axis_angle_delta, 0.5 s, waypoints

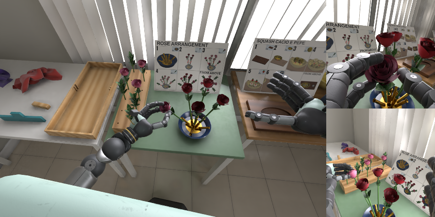R 461 -218 408, 54 84 -7, 84 -52 14, 126, tips 0 -75 145, 23 74 147, 0 74 147, -23 74 147. L 485 83 243, 82 -57 3, -57 -82 9, 45, tips 0 33 145, 23 -5 145, 0 -30 147, -23 -13 147. Base. Camera 124 12 739, 59 11 -80, 18 -98 0

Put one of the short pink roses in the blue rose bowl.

right position: 0.0 0.0 0.0; rotation: -0.71 -0.71 0.04 0.1
left position: -0.3 -0.7 -0.5; rotation: -0.65 0.75 0.11 0.4; gripper: 3.0; thumb: 0.0 -0.7 -0.1; index: 0.0 0.0 0.1; middle: 0.0 0.5 -0.1; ring: 0.0 0.4 -0.1
base: 0.0 0.0 0.0
